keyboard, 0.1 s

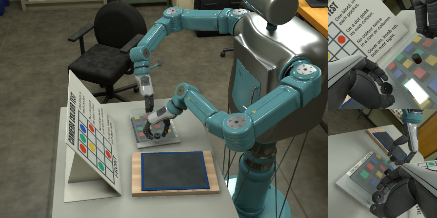R -52 971 1314, 0 100 1, 18 1 -98, 33, tips 15 23 125, 24 71 126, 7 70 125. L -9 971 1130, 0 100 1, 99 0 14, 32, tips 15 -23 124, 24 -71 126, 6 -70 126. Base. Camera 1024, 1 60 80, 100 -2 0

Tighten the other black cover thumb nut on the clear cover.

R> q11 L> q11
